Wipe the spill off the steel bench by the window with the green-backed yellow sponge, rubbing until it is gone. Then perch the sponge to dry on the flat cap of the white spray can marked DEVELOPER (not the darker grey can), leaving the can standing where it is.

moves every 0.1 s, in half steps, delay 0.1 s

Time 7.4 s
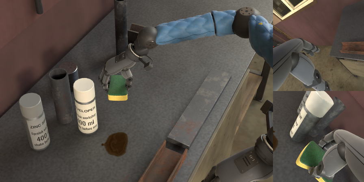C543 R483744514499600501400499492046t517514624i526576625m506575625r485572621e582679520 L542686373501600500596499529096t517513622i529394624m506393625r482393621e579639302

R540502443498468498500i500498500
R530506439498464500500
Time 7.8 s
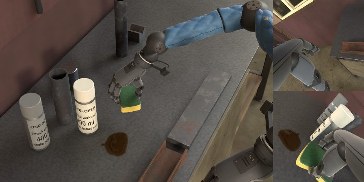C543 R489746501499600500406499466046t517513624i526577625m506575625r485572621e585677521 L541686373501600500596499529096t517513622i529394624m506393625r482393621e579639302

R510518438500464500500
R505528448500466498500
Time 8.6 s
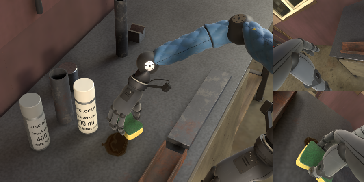C543 R488759486500600500426500433046t517513624i526577625m506575625r485572621e576687518 L541686373501600500596499529096t517513622i529394624m506393625r482393621e579639302

hold
hold
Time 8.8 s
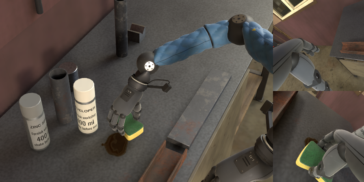C543 R488758486500600500426500432046t517513624i526577625m506575625r485572621e576687518 L542686373501600500596499529096t517513622i529394624m506393625r482393621e579639302

R502508498
R500522496
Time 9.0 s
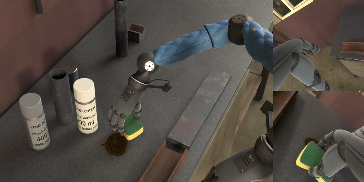C543 R488759486500600500426500432046t517513624i526577625m506575625r485572621e576687517 L541686373501600500596499529096t517513622i529394624m506393625r482393621e579639302

R494530490500500498500
R487530480
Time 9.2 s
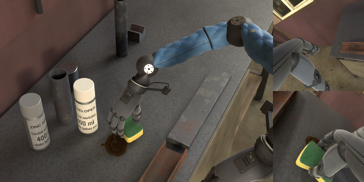C543 R487763485500600500426500432046t517513624i526577625m506575625r485572621e574689516 L541686373501600500596499529096t517513622i529394624m506393625r482393621e579639302

R473518467e465526479
R457502455
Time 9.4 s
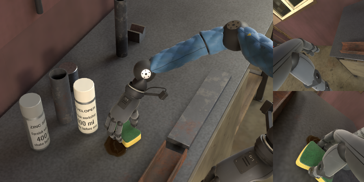C543 R484766482501600500426500432046t517513624i526577625m506575625r485572621e571692514 L541686373501600500596499529096t517513622i529394624m506393625r482393621e579639302

R446496445
R448498443
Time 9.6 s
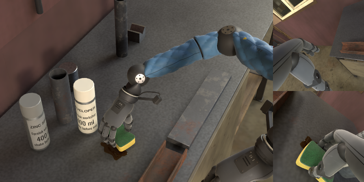C543 R478766477501600500426501432046t517513624i526577625m506575625r485572621e565695511 L542686373501600500596499529096t517513622i529394624m506393625r482393621e579639302

R472498441
R504496446
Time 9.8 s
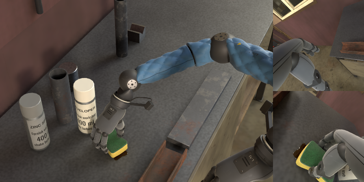C543 R474766471501600500426501432046t517513624i526577625m506575625r485572621e562698507 L541686373501600500596499529096t517513622i529394624m506393625r482393621e579639302

R537496479
R558496516
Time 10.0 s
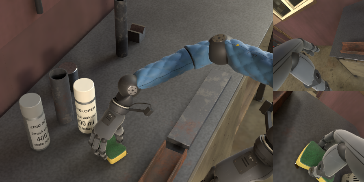C543 R477766467501600500426501432046t517513624i526577625m506575625r485572621e563697509 L541686373501600500596499529096t517513622i529394624m506393625r482393621e579639302

R565498540
R563498550
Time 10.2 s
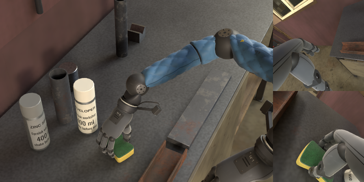C543 R484766472500600500426500432046t517514624i526577625m506575625r485572621e569693513 L542686373501600500596499529096t517513622i529394624m506393625r482393621e579639302

R561496552
R555488548
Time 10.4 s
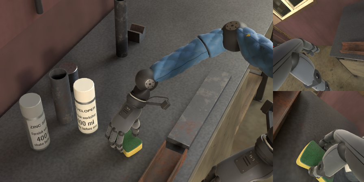C543 R491765478500600500426500432046t517514624i526577625m506575625r485572621e575689517 L542686373501600500596499529096t517513622i529394624m506393625r482393621e579639302

R533452529500502500500
R506412508500504500500
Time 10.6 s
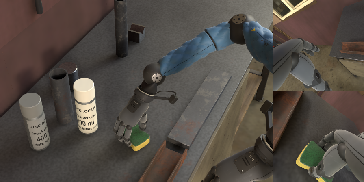C543 R495762481500600500426500433046t517514624i526577625m506575625r485572621e579684519 L541686373501600500596499529096t517513622i529394624m506393625r482393621e579639302

R494392496500506500500
R492388496500506500500
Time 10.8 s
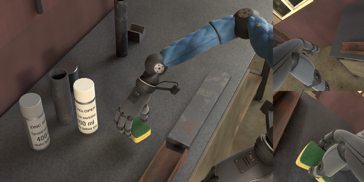C543 R494750481500600500424500434046t517514624i526577625m506575625r485572621e581681520 L541686373501600500596499529096t517513622i529394624m506393625r482393621e579639302

R492388496500506498500
R494390494500504498500
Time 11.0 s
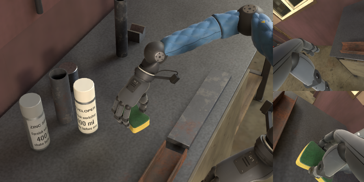C543 R493738481500600500423500436046t517514624i526577625m506575625r485572621e582679520 L541686373501600500596499529096t517513622i529394624m506393625r482393621e579639302

R494392494500504500500
R494392494500506500500
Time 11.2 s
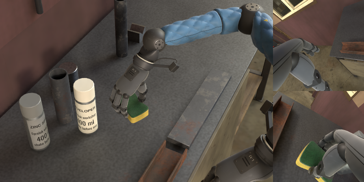C543 R492726481500600500422500437046t517514624i526577625m506575625r485572621e582679520 L541686373501600500596499529096t517513622i529394624m506393625r482393621e579639302

R496396492500506500500
R498406490500504500500
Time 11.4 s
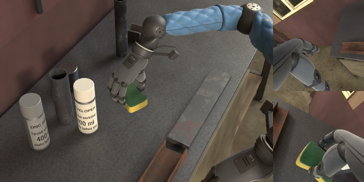C543 R491715480500600500421500439046t517514624i526577625m506575625r485572621e581679519 L541686373501600500596499529096t517513622i529394624m506393625r482393621e579639302

R500430494
R502456496500502500500
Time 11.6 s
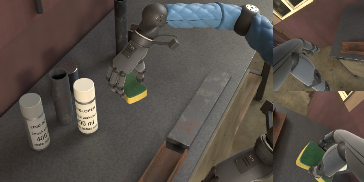C543 R490707480501600500420501440046t517514624i526577625m506575625r485572621e578680519 L541686373501600500596499529096t517513622i529394624m506393625r482393621e579639302

R502478498
hold
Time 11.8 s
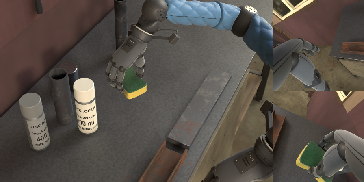C543 R490705479501600500420501441046t517514624i526577625m506575625r485572621e577680518 L541686373501600500596499529096t517513622i529394624m506393625r482393621e579639302

hold
hold
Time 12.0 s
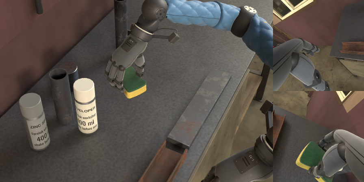C543 R490705480501600500420500441046t517514624i526577625m506575625r485572621e577680518 L541686373501600500596499529096t517513622i529394624m506393625r482393621e579639302

R492494502500502500500
R476492509500504500500e476506489
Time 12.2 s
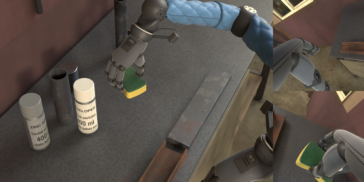C543 R489705480501600500419501441046t517514624i526577625m506575625r485572621e576681518 L542686373501600500596499529096t517513622i529394624m506393625r482393621e579639302

R450490517500506502500
R427488526500510502500
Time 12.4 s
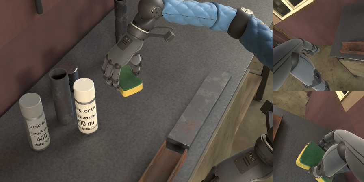C543 R484703482500600500418500443046t517514624i526577625m506575625r485572621e572682516 L542686373501600500596499529096t517513622i529394624m506393625r482393621e579638302

R413492532500514500500
R409494535502514500500
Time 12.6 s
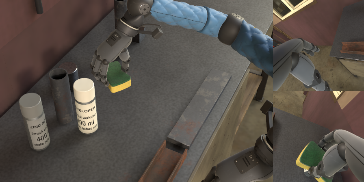C543 R474703486501600499415500447046t518514624i526577625m506575625r485572621e563685510 L541686373501600500596499529096t517513622i529394624m506393625r482393621e579638302

R413502530502512502500e422494438
R423508526502512502500
